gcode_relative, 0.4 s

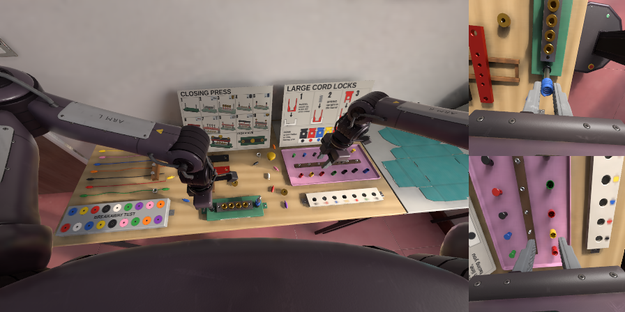R 475 -385 109, 0 0 -100, -100 -5 0, 37. L 314 82 145, 0 0 -100, -100 -6 0, 19. Base. Head -2 56. Camera 127 -4 691, 55 -1 -83, -3 -100 0

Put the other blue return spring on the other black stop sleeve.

T2 G91 G1 X0.2 Y0.1 Z-8.1 A0.0 B0.0 C0.0 S0.0
